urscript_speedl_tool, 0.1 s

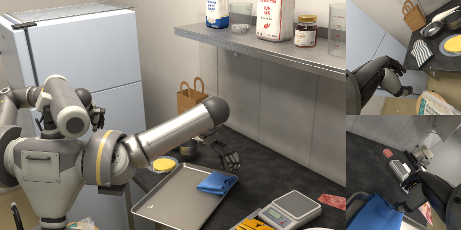R 174 784 1247, 13 97 -21, 76 -23 -61, 44, tips 12 11 104, 18 68 105, 3 68 105, -10 68 102, -23 69 92. L -337 662 1391, -7 100 4, -21 2 -98, 37, tips 12 -15 104, 18 -64 105, 3 -64 105, -11 -65 103, -23 -66 92. Camera 886, -2 41 91, 100 5 0

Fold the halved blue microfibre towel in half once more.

speedl(in_tool([0.001, -0.002, 0.000, 0.00, 0.00, 0.00]), a=5) # right
rq_move(114) # right
set_thumb([0.000, 0.000, 0.000]) # right
set_index([0.000, 0.000, 0.000]) # right
set_middle([0.000, 0.000, 0.000]) # right
set_ring([0.000, 0.000, 0.000]) # right
set_little([0.000, 0.000, 0.000]) # right
speedl(in_tool([-0.001, 0.000, 0.000, 0.00, 0.00, 0.00]), a=5) # left
rq_move(138) # left
set_thumb([0.000, 0.000, 0.000]) # left
set_index([0.000, 0.000, 0.000]) # left
set_middle([0.000, 0.000, 0.000]) # left
set_ring([0.000, 0.000, 0.000]) # left
set_little([0.000, 0.000, 0.000]) # left
